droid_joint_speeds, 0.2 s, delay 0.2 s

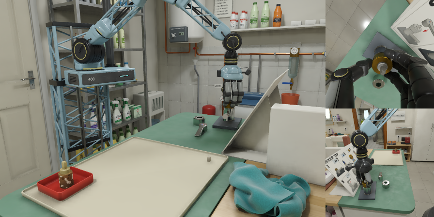R joints -20 49 14 83 -14 49 74, 737 375 968, 0 0 -100, 81 -58 0, 43, tips 0 -28 175, 30 18 176, 0 38 178, -30 20 176. Torso joints 581. Camera 1378 -645 1216, -72 65 -23, 68 74 -2

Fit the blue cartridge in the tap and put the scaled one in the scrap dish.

[-0.22, 0.01, -0.36, -0.04, 0.38, 0.00, 1.60, 0.82, 0.000, 0.000, 0.000, 0.000, 0.000, 0.000, 0.000, 0.000, 0.000, 0.000, 0.000, 0.000, 0.003]
